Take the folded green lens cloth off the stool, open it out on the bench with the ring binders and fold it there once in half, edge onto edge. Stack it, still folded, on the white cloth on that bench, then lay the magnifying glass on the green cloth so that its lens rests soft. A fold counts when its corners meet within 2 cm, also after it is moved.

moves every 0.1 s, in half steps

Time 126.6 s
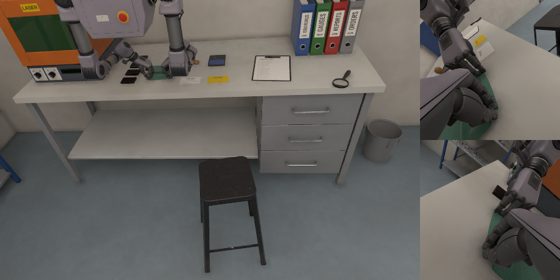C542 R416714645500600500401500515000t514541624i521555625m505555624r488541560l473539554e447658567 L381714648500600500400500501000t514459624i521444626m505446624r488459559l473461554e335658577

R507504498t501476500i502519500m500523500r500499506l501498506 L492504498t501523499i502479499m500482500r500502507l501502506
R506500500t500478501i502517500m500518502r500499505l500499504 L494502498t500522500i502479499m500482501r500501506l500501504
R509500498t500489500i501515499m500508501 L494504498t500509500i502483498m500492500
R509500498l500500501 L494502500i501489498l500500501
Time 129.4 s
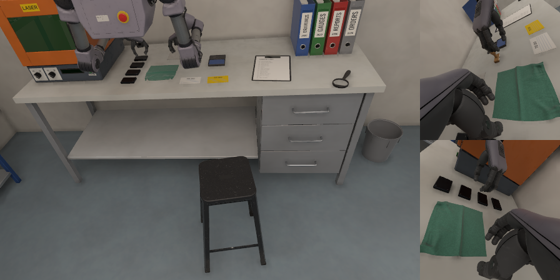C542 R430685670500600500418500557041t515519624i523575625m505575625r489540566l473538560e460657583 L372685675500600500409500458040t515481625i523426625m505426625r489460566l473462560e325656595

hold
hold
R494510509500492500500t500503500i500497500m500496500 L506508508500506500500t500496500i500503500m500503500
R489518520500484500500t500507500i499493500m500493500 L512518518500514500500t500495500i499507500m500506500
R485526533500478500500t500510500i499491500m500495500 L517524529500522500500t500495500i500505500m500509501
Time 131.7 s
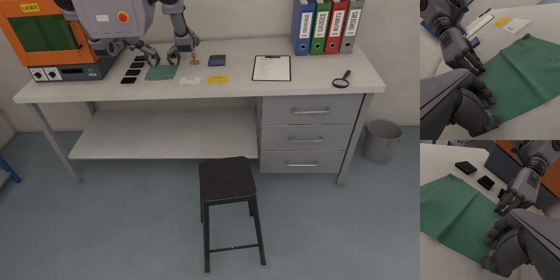C542 R420714688500600500401500517020t515530624i522564625m505564625r489540566l473538560e452648611 L383714691500600500400500503019t515470624i522436625m505436625r489460566l473463560e339649621

R499504498t500504500i500496500m500496500 L501504496t499496500i500504500m500504500
R497502497 L503502497m500505500
R495502497i500495500m500496500 L505502497t500496500i500505500m500505500
R494502498t500503500i500495500m500495500 L505502497t500496500i500505500m500505500
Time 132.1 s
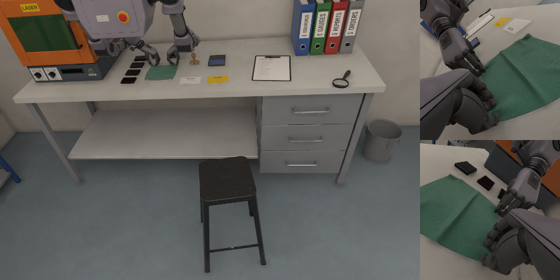C542 R419714688500600500401500517011t515533624i522559625m505560625r489540566l473538560e452648611 L384714691500600500400500503010t515466624i522440625m505441625r489460566l473463560e340649621

R494502498i500495500 L505502497i500505500m500505500
R494502498t500503500i499495500m500495500 L505502497t500496500i499505500m500505500
R494502498t500503500i499494500m500495500 L507502498t500496500i499506500m500505500
R494502498t500503501i499494500m500495500 Lt500496500i499506500m500505500
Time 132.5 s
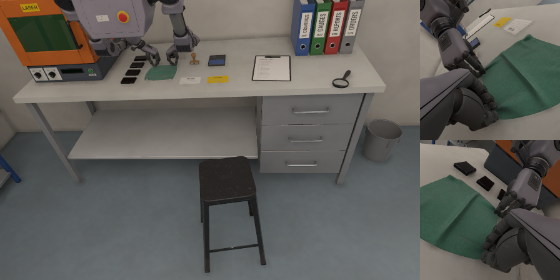C542 R418714688500600500401500517002t515537624i521553626m505554625r489540566l473538560e451648611 L385714691500600500400500503000t515462624i521447626m505447625r489460566l473463560e340649621

R494502498t500503500i499494499m500495500 L504502499t500496500i499506499m500505500
R494504500t500504500i500494498m500495500 L504502499t500495500i499506499m500506500
Rt500506500m500495500 Lt501494500
Rt500507498m500497499 Lt501491497i500505498m500504498
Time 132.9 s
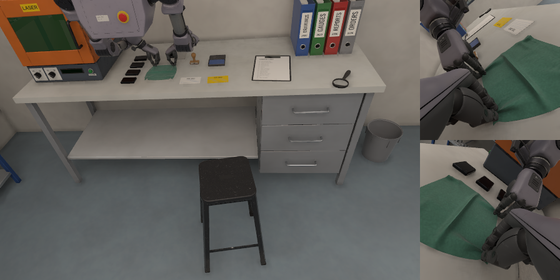C542 R417714688500600500401500517000t515537626i521551626m505549626r489540566l473538560e450648612 L386714691500600500400500503000t514462626i521450626m505451626r489460566l473463560e341649621

R499504496t502520492i499488496m500491495r500500498l500500498 Lt503477491i499512495m500510494r500500498l500500498
R499502496t504532485i498481492m500485491r500500497 L499502498t505465483i498518491m500516490r500500497
R499490496500500500500t505535482i498479491m500484490r500500497l500500497 L499490498t506461481i498520491m500517490r500500497l500500497
R499476496502500501500r500500497 L501476498502500499500r500500497
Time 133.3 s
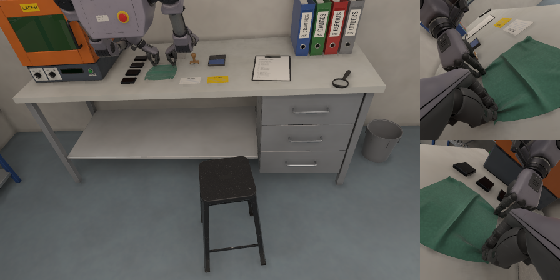C542 R417713688500600500401500517000t515539625i521549625m505546624r489540563l473538557e450648611 L386713691500600500400500503000t513460625i521450625m505454625r489460563l473463557e341649621

R500466492508500500500t505535482r500500497l500500498 L500464494509500498500r500500497l500500498
R500462485515500498500r500500497l500500498 L496462484515500498500r500500497l500500498
R498462468523500498500r500500497l500500498 L494464469523500498500r500500497l500500498
R496464460530500498500r500501497l500500498 L494464459530500498500r500499497l500500498
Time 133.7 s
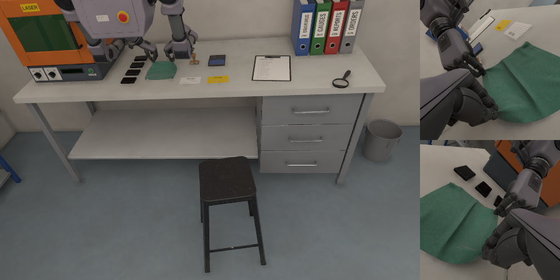C542 R417705684501599513401499517000t515540624i521549625m505546624r489540559l473538555e449653601 L385705687501599514400501503000t513459625i521450626m505456624r489460559l473463554e339653611

R495468449534498497500l500501498 L495468449534498497500r500499497l500499498
R494472445536498495500r500501498l500501498 L493472442536498497500l500499498
R493478440534498497500r500501498l500501498 L492478438534498497500r500499498l500499498
R494482438536498497500 L492482436536498497500
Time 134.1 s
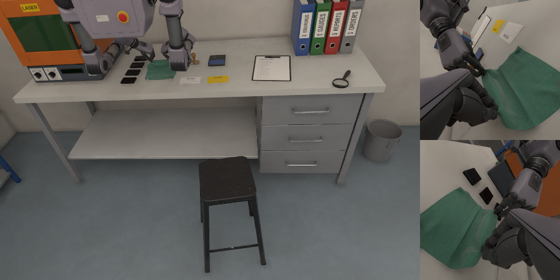C542 R416698673503592538401497515000t515540624i521549625m505546624r488542556l473539552e445658579 L384698676503592539400503502000t513459625i521450626m505456624r488458556l473461552e337658589

R492494436536498497500r500501499l500501499 L493494434536500497500r500498499l500499499
R493508434534498497500l500501499 L493508432534500497500
R491520433536498497500r500501500 L493520432536498497500l500499499
R491530433536498497500 L493530432536498497500
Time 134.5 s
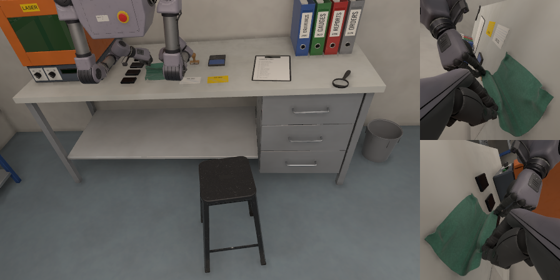C542 R414700660504579561401495512000t515540624i521549625m505546624r488543556l472540551e441656555 L383700663504579561400504502000t513458625i521449626m505456624r488457556l472460551e336656564

R491534431533498499500 L492534430534498497500l500499500
R493534434528500497500 L491534431528498497500
R496530445519500497500 L494530445521498499500
R498522460513500497500m500486491 L496522462512500501500
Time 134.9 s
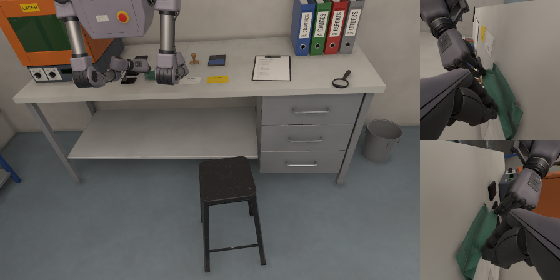C542 R413706648504568574401495511000t515540624i520548625m505546624r488543556l472540551e435651538 L381706650505567574400506501000t513458625i521450626m505456624r488457556l472460551e339650545

R501510482 L499510481506500502500
hold
hold
hold
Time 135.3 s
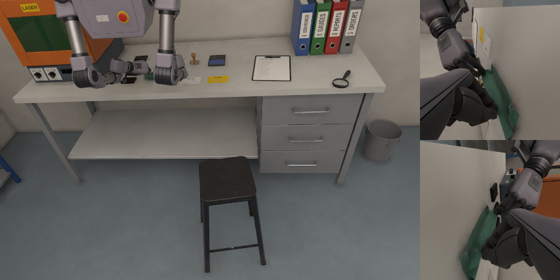C542 R413707646505566575401495511000t515540624i520548625m505546624r488543556l472540551e434649536 L381707648504566575400505501000t513458625i521450626m505456624r488457556l472460551e341648542

hold
hold
R501492511 L503492511
R503482521 L504482522
R504476530 L504476530
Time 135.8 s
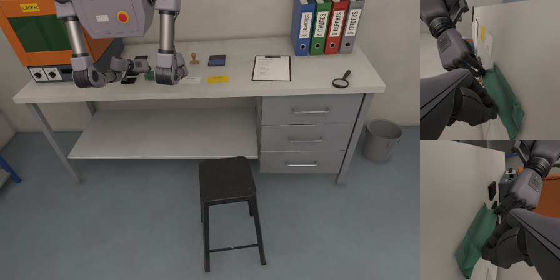C542 R414704649505566575401495511000t515540624i520548625m505546624r488543556l472540551e435650537 L382704651504566575400505501000t513458625i521450626m505456624r488457556l472460551e340649544

R504476532 L504476532
R504482532 L503482534
R503488534 L503488534
R501504519 L501504519
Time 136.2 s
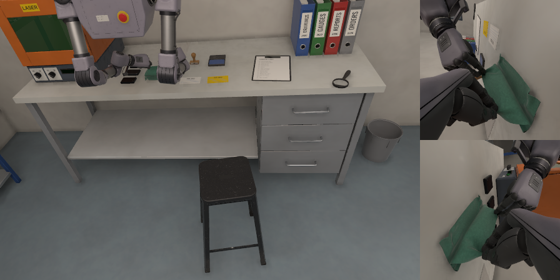C542 R414701656505566575401495511000t515540624i520548625m505546624r488543556l472540551e437652542 L382701658505566575400505501000t513458625i521450626m505456624r488457556l472460551e339652549

R499518502 L499518502
R498526483 L498526483
R498526477 L498526477
R499524473 L499524473
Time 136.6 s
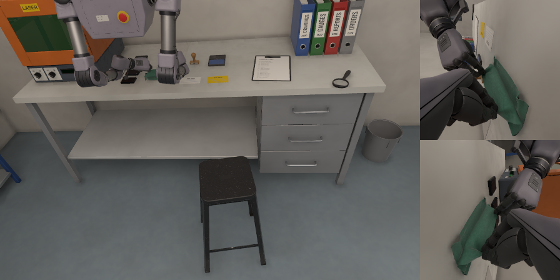C542 R414706653505566575401495511000t515540624i520548625m505546624r488543556l472540551e436652542 L382706655505566575400505502000t513458625i521450626m505456624r488457556l472460551e340651548

R498520475 L500520477
R500512485 L500512485
hold
hold
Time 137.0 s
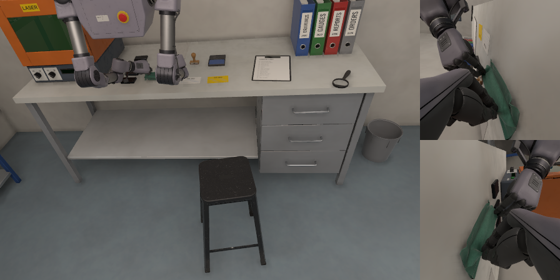C542 R414708650505566575401495511000t515540624i520548625m505546624r488543556l472540551e436651539 L382708652505566575400505501000t513458625i521450626m505456624r488457556l472460551e341650546

hold
R500480508494500500500 L502480507494502500500
R500458516487500501500 L502460517487502501500
R501438527479502503500 L500438529479502501500
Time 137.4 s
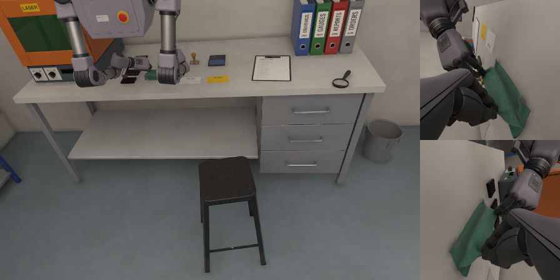C542 R414703652505571571401495511000t515540624i520548625m505546624r488543556l472540551e437652541 L382703655505571571400505502000t513458625i521450626m505456624r488457556l472460551e339651548

R502426530472502503500 L502426532471502500500
R504418538466502503500 L504418540467502501500
R506418547464504505500 L503418551464500503500
R505422557464504505500 L503422559462498502500
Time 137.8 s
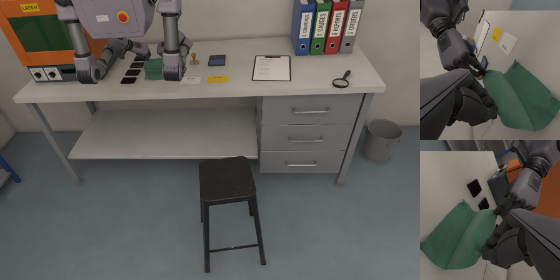C542 R415687660505585552401496515000t515540624i520548625m505545624r488543556l472540551e440656554 L383687663504585552400504501000t513458625i521450626m505456624r488457556l472460551e334656563

R504430561464504505500t505535482 L504430561463496500500
R504432561464504505500 L506432562463496500500
R506436564464504505500 L506436564465496501500
R505442566465504505500 L505442566465496501500
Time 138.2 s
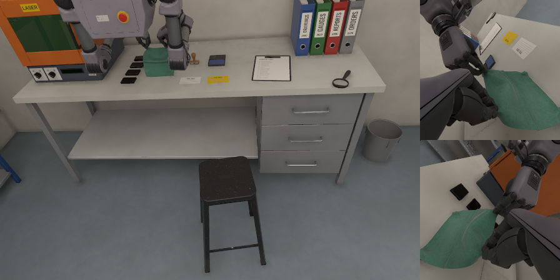C542 R416673672503596528402498519000t514540624i520547625m505543623r488543556l472540551e444657582 L384673675502596528400503497000t514457624i521450625m505456624r488457556l472460551e336658592

R506448570467504506500 L507448568467496501500
R508458572470506504500 L508456572470494502500
R507466574472506503500 L507466574473494501500
R505476568478506504500 L506476570477494500500
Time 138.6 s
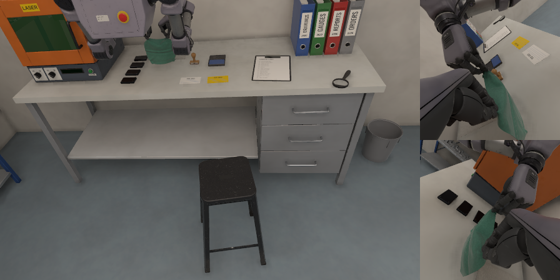C542 R417665687501600506403500523000t514541624i520548625m505542622r488543556l472540551e448650607 L385665689500600507400501493000t514457624i521450625m505456624r488457556l472460551e339651617

R505482559482504504500 L504482561484496500500
R504494547489502501500 L504492547490498499500
R501504533 L502504532496498501500
R498516499 L501516498
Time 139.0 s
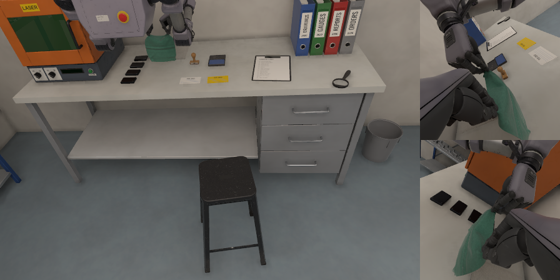C542 R417664695500600499403500525000t514541624i520548625m505542622r488543556l472540551e450643619 L386664698500600500400500491000t514457624i521450625m505456624r488457556l472460551e340644629

R498524468 L498524468
R496530445 L496530447
R495534441 L495534443
R493536440 L495538441
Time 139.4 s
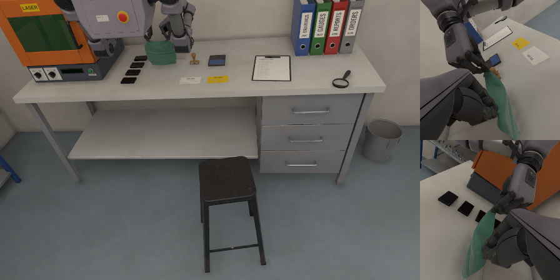C542 R417671685500600500403500525000t514541624i520548625m505542622r488543556l472540551e449648610 L385670688500600500400500491000t514457624i521450625m505456624r488457556l472460551e339649620

R495542434 L495542434500502500500
R495542432500498500500 L493542432
R495542434500496500500 L495542434500504500500
R494542436500494500500 L495542434500506500500
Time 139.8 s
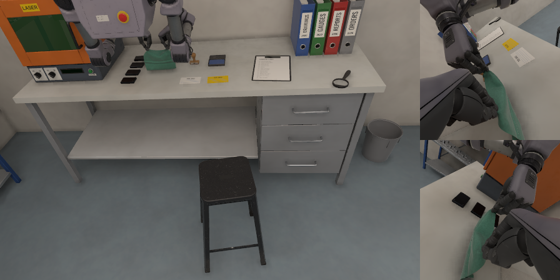C542 R416680671500600500403500523000t514541624i520548625m505542622r488543556l472540551e447654596 L384679673500600501400500493000t514457624i521450625m505456624r488457556l472460551e337655605

R495542434498492499500 L495542434498508499500
R494540438498492499500 L494540438498508499500
R493540440500492500500 L495540441500508500500
R494540445500494500500 L496540445500506500500
